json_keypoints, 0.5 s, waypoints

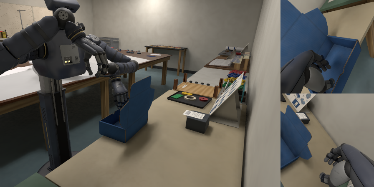R 521 -201 1176, 0 0 -100, 91 42 0, 31, tips 15 24 124, 21 70 125, 4 70 126, -13 71 121, -28 72 109. L 426 57 921, 0 1 -100, -88 47 1, 27, tips 15 -26 124, 21 -67 126, 4 -69 125, -12 -70 121, -28 -72 109. Base. Camera 1035 -721 1347, -48 81 -34, 85 52 3
{"right": {"points": [520.9, -200.7, 1296.3, 497.8, -211.5, 1176.3, 544.1, -189.9, 1176.3], "thumb": [15.2, 24.0, 124.0], "index": [20.8, 69.8, 125.4], "middle": [3.6, 70.5, 125.7], "ring": [-12.5, 70.8, 121.2], "little": [-27.7, 72.0, 109.0]}, "left": {"points": [426.2, 56.1, 1041.0, 405.0, 68.5, 921.2, 446.6, 46.1, 920.8], "thumb": [15.4, -26.0, 124.3], "index": [21.2, -67.5, 125.6], "middle": [4.4, -69.1, 125.3], "ring": [-12.4, -69.6, 121.4], "little": [-27.6, -71.9, 109.3]}, "base": [0.0, 0.0, 0.000]}

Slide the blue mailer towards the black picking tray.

{"right": {"points": [520.6, -201.2, 1295.7, 497.4, -212.0, 1175.6, 544.0, -190.3, 1175.7], "thumb": [15.3, 24.0, 123.9], "index": [20.7, 70.1, 125.5], "middle": [3.6, 70.3, 125.7], "ring": [-12.5, 70.7, 121.1], "little": [-27.8, 72.1, 109.0]}, "left": {"points": [412.0, 22.3, 1034.1, 389.1, 22.8, 913.8, 438.0, 22.8, 914.4], "thumb": [15.0, -24.6, 124.8], "index": [21.2, -69.0, 125.8], "middle": [4.4, -68.8, 125.1], "ring": [-12.4, -69.5, 121.4], "little": [-27.5, -71.9, 109.4]}}
